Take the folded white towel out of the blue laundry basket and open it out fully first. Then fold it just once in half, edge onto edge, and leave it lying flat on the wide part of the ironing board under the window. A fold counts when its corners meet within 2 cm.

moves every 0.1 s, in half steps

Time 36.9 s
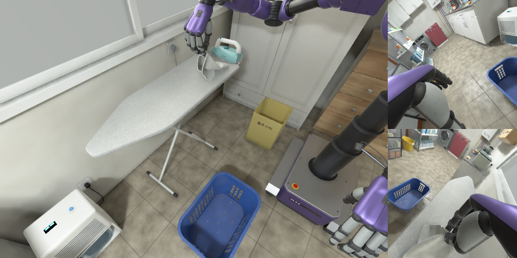C548 R512633530511599511439516423000t526561716i537587719m507584717r478588713l452591691e630596581 L646696304500600500562500578168t526518716i537318718m507317719r478316713l451319680e789649333

R468550458503500503500e456508472
R470548457503500503500
R473544460503500501500
R472540465503500503500
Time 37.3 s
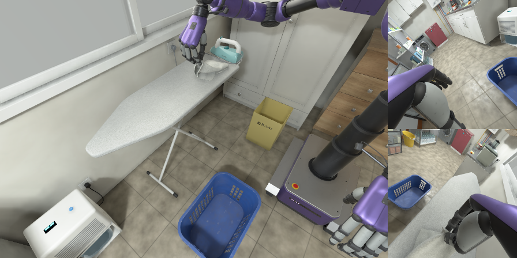C548 R505644522514598515440520423000t526561716i537587719m507584717r478588713l452591691e622596577 L646696304500600500562500578168t526518716i537318718m507317719r478316713l451319680e789650332

R475540468501502504500
R477538467501502504500
R478536469501500504500
R475534468501500504500
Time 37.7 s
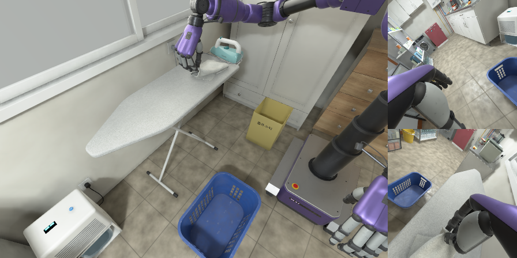C548 R500653515516597518440524424000t526561716i537586719m507584717r478588713l452591691e616595574 L646696304500600500562500578168t526519716i537318718m507317719r478316713l451319680e789650332

R475534468501500502500
R477536467501500502500
R478536469501500504500
R479530473501500504500
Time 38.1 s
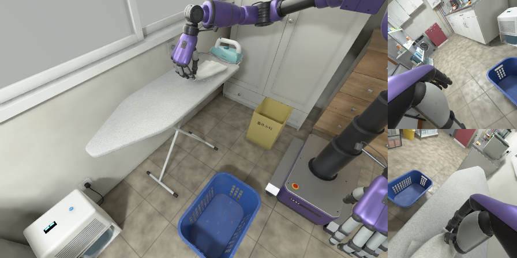C548 R495661509518596521441528425000t526561716i537586719m507584717r478588713l452591691e609593570 L646696304500600500562500578168t526518716i537318718m507317719r478316713l451319680e789650332

R489514485
hold
R504494499
hold
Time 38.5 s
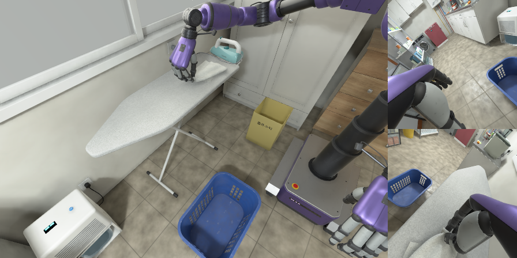C548 R493663507517596521440527425000t526561716i537586719m507584717r478588713l452591691e608593569 L646696304500600500562500578168t526519716i537318718m507317719r478316713l451319680e789649332

hold
hold
hold
hold
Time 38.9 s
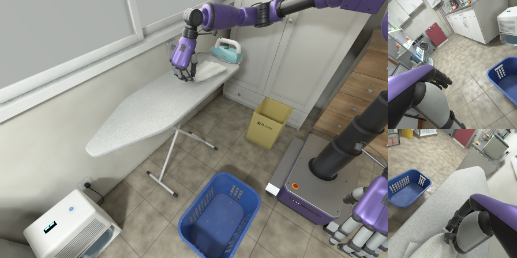C548 R493663507516596521440526425000t526561716i537586719m507584717r478588713l452591691e608594569 L646696304500600500562500578168t526519716i537318718m507317719r478316713l451319680e789649332

hold
hold
hold
hold
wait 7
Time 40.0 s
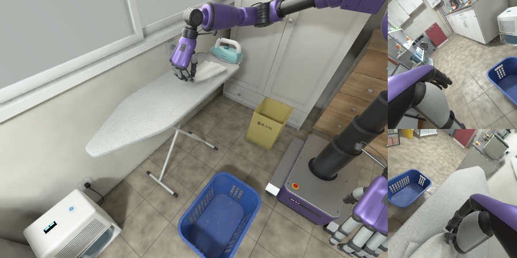C548 R493663507516596521440526424000t526561716i537586719m507584717r478588713l452591691e608594569 L646696304500600500562500578168t526518716i537318718m507317719r478316713l451319680e789649332

hold
hold
hold
hold
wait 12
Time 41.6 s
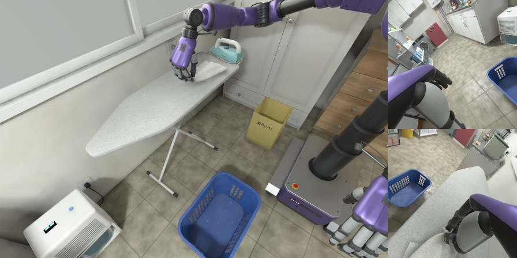C548 R493663507516596521440526424000t526561716i537586719m507584717r478588713l452591691e608594569 L646696304500600500562500578168t526518716i537318718m507317719r478316713l451319680e789649332

hold
hold
hold
hold
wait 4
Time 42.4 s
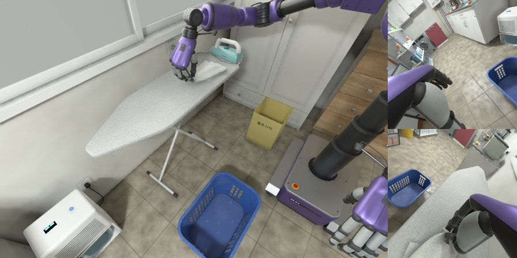C548 R493663507516596521440526424000t526561716i537586719m507584717r478588713l452591691e608594569 L646696304500600500562500578168t526518716i537318718m507317719r478316713l451319680e789649332

hold
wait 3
Rt503527491
Rt502522493i498488495m500499499r500503500l499504500
Rt501507497i500510501m500514501r500512500l500510500
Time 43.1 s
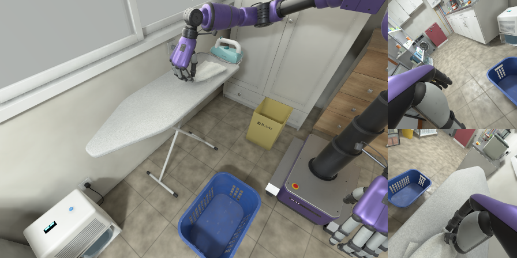C548 R493663507516596521440526424000t526561716i537587719m507585717r478590713l451594691e608594569 L646696304500600500562500578168t526518716i537318718m507317719r478316713l451319680e789649332

Rt500490501i500523501m500529502r500518500l499520500
Rt500484502i500525501m500524502r500525501l501518500
Rt500481503i499520500m500518501r500517500l501512500
Rt500492501i500511499m500509500r500511500l500512500
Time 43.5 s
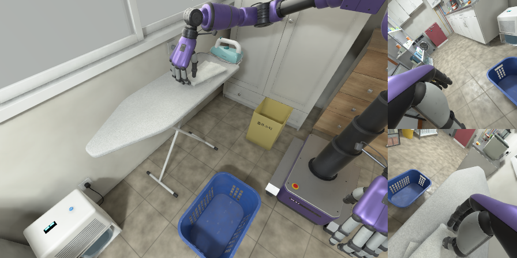C548 R493663507516596521440526424042t526546718i536614720m507614719r478616713l452614691e608594569 L646696304500600500562500578168t526518716i537318718m507317719r478316713l451319680e789649332

Rr500504499
hold
Rl500502500
hold
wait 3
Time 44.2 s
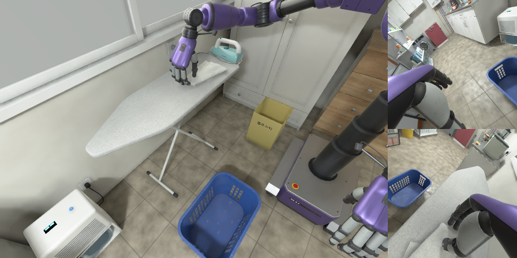C548 R493663507516596521440526424046t526546718i537618719m507618719r478618713l452622691e608593569 L646696304500600500562500578168t526518716i537318718m507317719r478316713l451319680e789649332

hold
R504498501
hold
hold
R504494499
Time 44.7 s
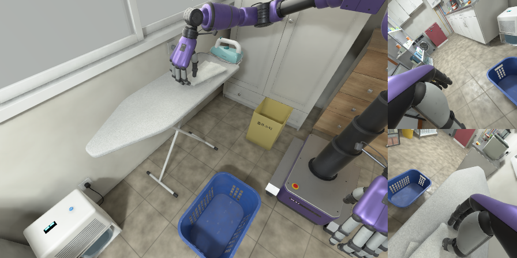C548 R493663507516596521440526425046t526546718i537618719m507618719r478618713l452622691e608594569 L646696304500600500562500578168t526518716i537318718m507317719r478316713l451319680e789649332

R502466499
R501436504500502500500
R500420515498504501500
R501424531498506501500
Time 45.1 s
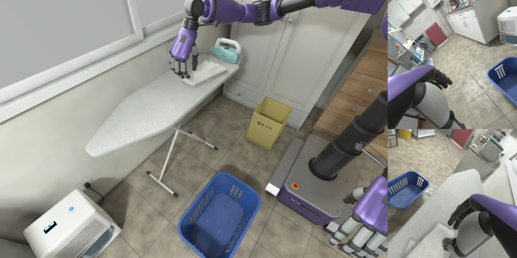C548 R493650509515597519438525426046t526546718i537618719m507618719r478618713l452622691e609592570 L646696303500600500562500578168t526518716i537318718m507317719r478316713l451319680e789649332

R497432545499508498500e475466502
R495436556499508498500e473462502
R493436565499510498500
R494438573499512498500
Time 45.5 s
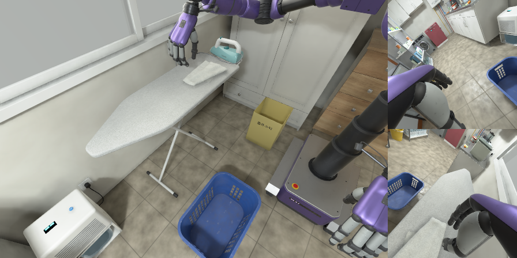C548 R492637521515598516432522430046t526546718i537618719m507618719r478618713l452622691e611590573 L646696303500600500562500578168t526518716i537318718m507317719r478316713l451319680e789649332

R498446578501514497500
R503452581501514497500
R510458583501512497500
R517464587503512497500
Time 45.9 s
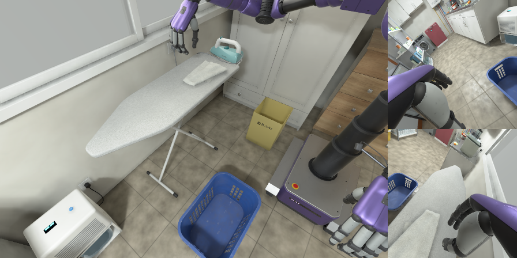C548 R493627538515598513425520436046t526546718i537618719m507618719r478618713l452622691e614590575 L646696304500600500562500578168t526518716i537318718m507317719r478316713l451319680e789649332

R522474590503512497500
R526482590503512497500e507484515
R533486592503512497500
R536486594503512497500
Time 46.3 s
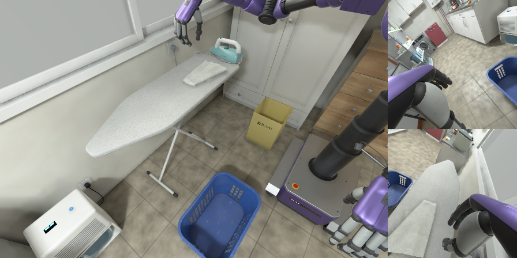C548 R499623557516598511420519444046t526546718i537618719m507618719r478618713l452622691e620591578 L646696304500600500562500578168t526518716i537318718m507317719r478316713l451319680e789649332

R534486594503512497500
R532488588503510497500
R520494557503506497500
hold
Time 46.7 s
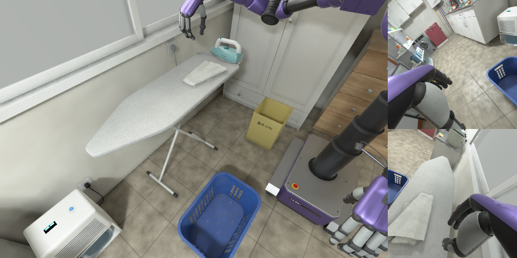C548 R504621572516598509416518449046t526546718i537618719m507618719r478618713l452622691e626592581 L646696304500600500562500578168t526519716i537318718m507317719r478316713l451319680e789649332

hold
hold
R503498503
hold
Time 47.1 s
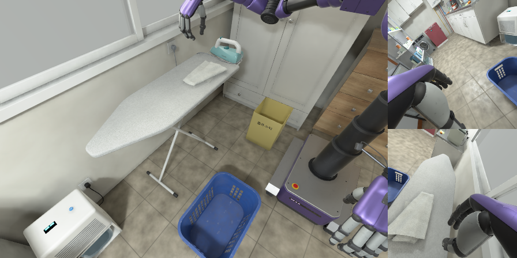C548 R504621572518598511417521449046t526546718i537618719m507618719r478618713l452622691e625591581 L646696304500600500562500578168t526519716i537318718m507317719r478316713l451319680e789649332

R501498504
R501498504
hold
hold
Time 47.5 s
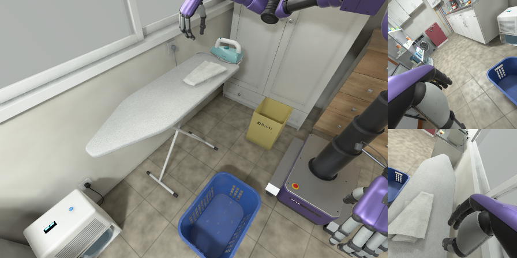C548 R504621572518598511417521449046t526546718i537618719m507618719r478618713l452622691e625591581 L646696304500600500562500578168t526519716i537318718m507317719r478316713l451319680e789649332

hold
hold
R532524488494492506500t500493500i500507500m500507500r500508500l500507500
R562552472490484514500e565564492
R580568468486480517500
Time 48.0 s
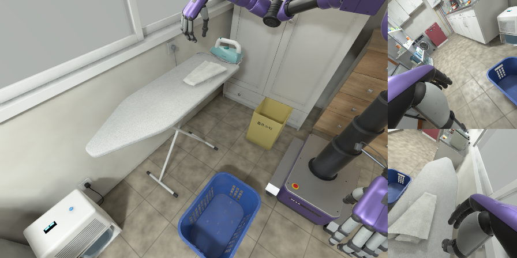C548 R509626569513599509419516444057t526541718i537623719m507623719r478625713l452628691e633598581 L646696304500600500562500578168t526518716i537318718m507317719r478316713l451319680e789649332

R579564465484478516500
R575566464481478514500l500501500
R571570465483480512500
R566572471482480510500
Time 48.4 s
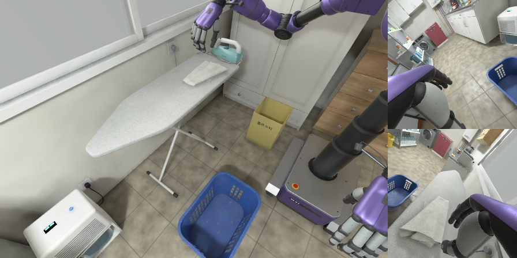C548 R524640561498600502427499431060t526539718i537625719m507625719r478626713l452629691e654616575 L646696303500600500562500578168t526518716i537318718m507317719r478316713l451319680e789649332

R557574476483482507500
R542578480485486505500
R529580487488488502500
R520570491492490501500
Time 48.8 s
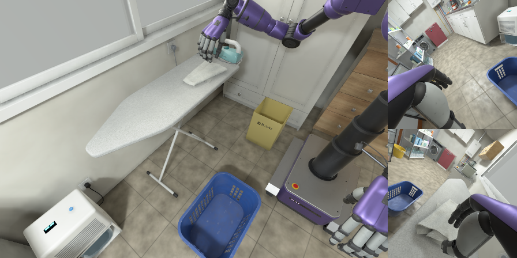C548 R533656556491599492436488424060t526539718i537625719m507625719r478626713l452629691e666626568 L646696304500600500562500578168t526518716i537318718m507317719r478316713l451319680e789649332

R513554496494494500500
R506540500
R503532501
R503520501
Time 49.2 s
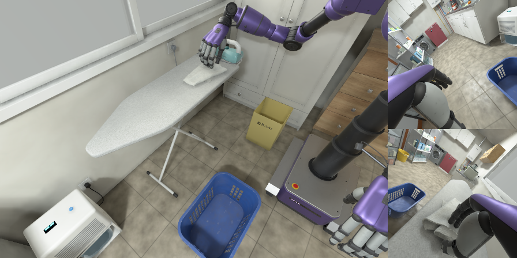C548 R534665555491599489439485423059t526539718i537624719m507624719r478626713l452629691e667628565 L646696304500600500562500578168t526518716i537318718m507317719r478316713l451319680e789649332

Ri500501501
Ri500502501m500501501
hold
Rt500504500i500497501m500497501r500496500l500496500
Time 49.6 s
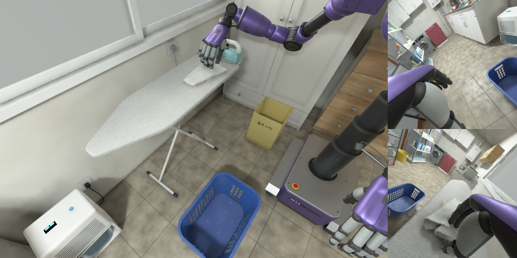C548 R534666555490599488438485423059t526539718i536624719m507624719r478626713l452629691e668628565 L646696304500600500562500578168t526518716i537318718m507317719r478316713l451319680e789649332

Rt500505500i500496500m500496500r500495500
Ri500495500m500495500l500495500
Rt500504500i500494500m500495500r500495500l500495500
Rt500503500m500495500r500496500l500495500
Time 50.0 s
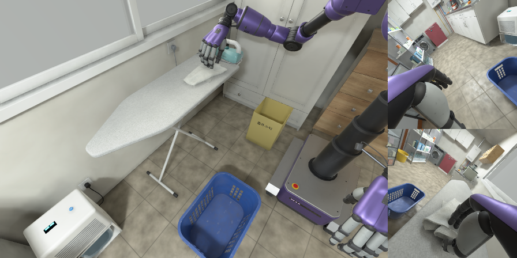C548 R534665555490599488438484423050t527545718i536620720m507621720r478620713l452623691e668628565 L646696303500600500562500578168t526518716i537318718m507317719r478316713l451319680e789649332

Rt500503500i501500500m500495500r500496500l500495500
Rt500504500m500500499r500496500l500494500
Rr500496500l500494500
Rt500504500r500496500l500494500
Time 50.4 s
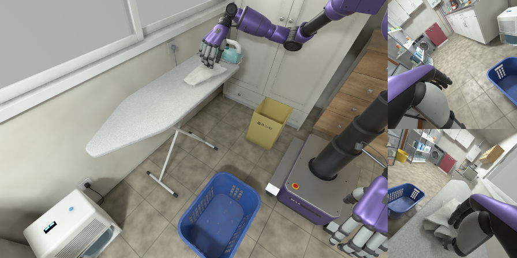C548 R534665555490599488438484423047t527549718i537621720m507621719r478615713l451615691e668629565 L646696304500600500562500578168t526518716i537318718m507317719r478316713l451319680e789649332

Rt499504500m500501500r500496500l500494500
Rt499504500i500499500r500496500l500494500
Rt500504500r500496500l500494500
Rt500504500m500501501r500496500l501494500
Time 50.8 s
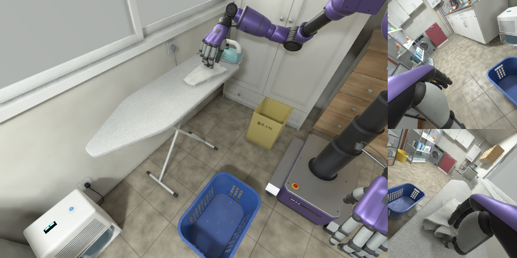C548 R534665555490599488438484423042t526553718i537622720m507622719r478609713l451608691e668629565 L646696304500600500562500578168t526519716i537318718m507317719r478316713l451319680e789649332

Rt500504500r500496500l501494500
Rt500504500r500496500l500494500
Rt500504500r500496500l500494500
Rt500504500r500496500l500494500
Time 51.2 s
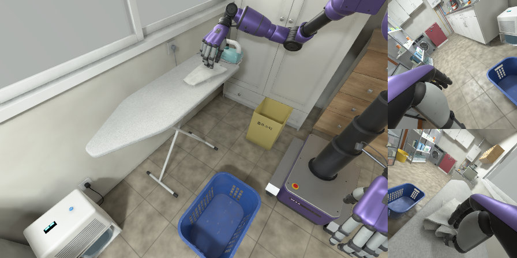C548 R534665555490599488438485423038t527558718i537622720m507622719r478604713l452600691e668628565 L646696304500600500562500578168t526518716i537318718m507317719r478316713l451319680e789649332

Rt500504500r500496500l500494500
Rt500504500r500496500l500494500
Rt500504500r500495500l500495500
Rt500504500r500495500
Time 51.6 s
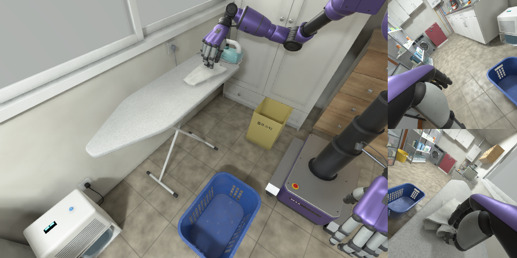C548 R534665555490599488438485423033t527563718i537622720m507622719r478599713l452593692e668628565 L646696304500600500562500578168t526518716i537318718m507317719r478316713l451319680e789649332

Rt500504500r500495500
Rt499504500r500495500
Rt499504500r500495500
Rt500504500r500495500
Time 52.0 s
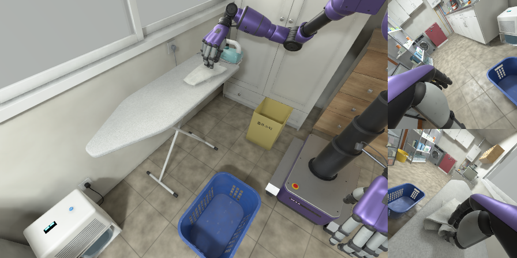C548 R534665555490599488438485423028t526568718i537622720m507622719r478593713l452592692e668628565 L646696304500600500562500578168t526518716i537318718m507317719r478316713l451319680e789649332

Rt500504500r500495500
Rt500504500
Rt500504500
Rt500504500
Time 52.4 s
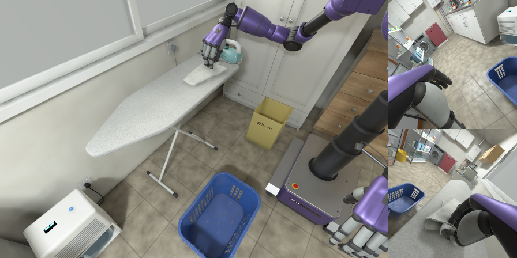C548 R534665555490599488438485423024t526572718i537622720m507622719r478589713l452592692e668628565 L646696304500600500562500578168t526518716i537318718m507317719r478316713l451319680e789649332

Rt500504500
Rt500504498i500496499m500499500r499517501l499512501
Rt502516494i500489498m500495499r500527500l500527500
Rt503527489i499483496m500491498
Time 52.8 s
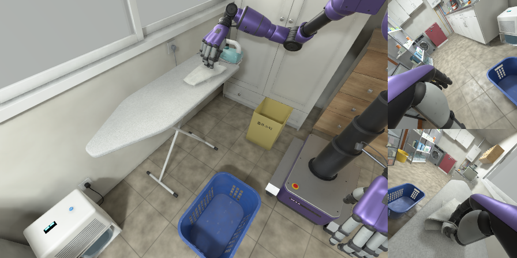C548 R534665555490599488438484423011t527583715i537620719m507620719r478609713l451611692e668629565 L646696303500600500562500578168t526518716i537318718m507317719r478316713l451319680e789649332

Rt503527488i499481495m500491497
Ri499483496m500493498
hold
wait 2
R499482498503506497500
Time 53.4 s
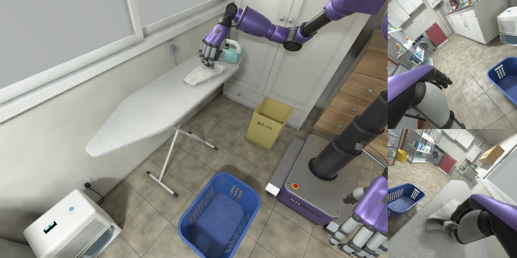C548 R534665554490599488439484423005t527588713i536619719m507618718r478616713l452619692e668629565 L646696303500600500562500578168t526518716i537318718m507317719r478316713l451319680e789649332

R494454489505510496500
R490434482505512496500t503518492
R488428481505512496500
R487428479503512497500e464490505
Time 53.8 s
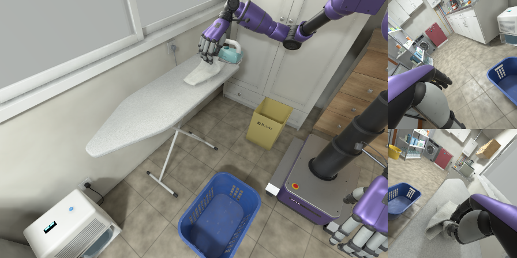C548 R532654551492599492431488428004t527587713i536617719m507617718r478616713l452619692e666627567 L646696303500600500562500578168t526518716i537318718m507317719r478316713l451319680e789649332

R486430475501514497500
R485428467500518500500
R484424461500522500500t503519491
R482422455500526500500
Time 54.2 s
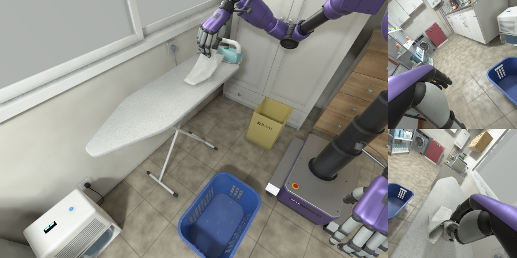C548 R529639545493600494422491439004t526587713i536617719m507617718r478616713l452619692e662625567 L646696304500600500562500578168t526518716i537318718m507317719r478316713l451319680e789649332

R479422452500528500500
R477422448500530500500
R479420446498530501500
R481422445499530503500e428486491
